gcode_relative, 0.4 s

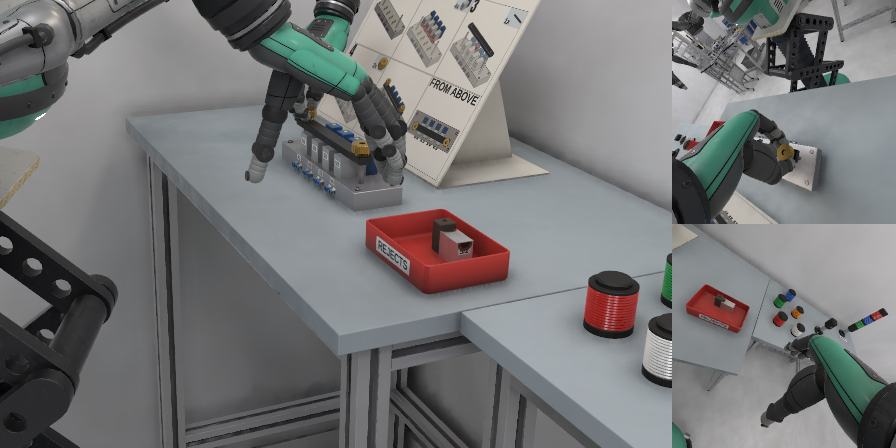R 409 -170 187, 0 0 -100, 99 17 0, 96, tips 15 -12 123, 21 106 124, 4 106 125, -13 107 122, -28 104 102. L 382 426 81, 0 0 -100, 45 89 0, 19, tips 14 -30 124, 17 -65 125, 5 -64 125, -10 -43 56, -22 -42 51. Camera 410 -1021 466, 1 93 -36, 100 -1 2

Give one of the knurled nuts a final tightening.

T1 G91 G1 X-0.1 Y0.1 Z0.1
T2 G91 G1 X0.1 Y-0.5 Z0.0 A0.1 B0.4 C-10.1 S3.9
T2 M100 (thumb) -0.4 -0.9 -0.1
T2 M100 (index) 0.6 1.5 -0.6
T2 M100 (middle) 0.0 1.3 -0.3
